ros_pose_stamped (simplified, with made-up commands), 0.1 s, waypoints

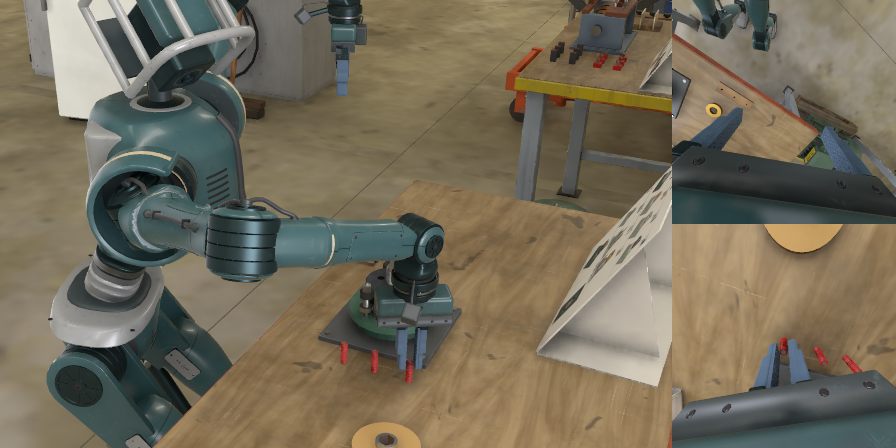R 454 -283 42, 0 0 -100, -99 -13 0, 14. L 325 328 295, 0 0 -100, 0 100 0, 110. Base. Camera 371 -1418 822, -3 90 -44, 100 4 2
right_pose: {position: {x: 0.4536, y: -0.2827, z: 0.0422}, orientation: {x: -0.752, y: 0.659, z: -0.001, w: 0.000}}
right_gripper: {position: 0.0139}
left_pose: {position: {x: 0.3254, y: 0.3282, z: 0.2948}, orientation: {x: -0.001, y: 1.000, z: 0.000, w: 0.000}}
left_gripper: {position: 0.1100}
base: {forward: 0.0000, left: 0.0000, turn_left: 0.000}

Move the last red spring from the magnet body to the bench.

right_pose: {position: {x: 0.4541, y: -0.2832, z: 0.0421}, orientation: {x: -0.752, y: 0.659, z: -0.001, w: 0.000}}
right_gripper: {position: 0.0238}
left_pose: {position: {x: 0.3255, y: 0.3283, z: 0.2935}, orientation: {x: -0.001, y: 1.000, z: 0.000, w: 0.000}}
base: {forward: 0.0003, left: 0.0002, turn_left: 0.000}
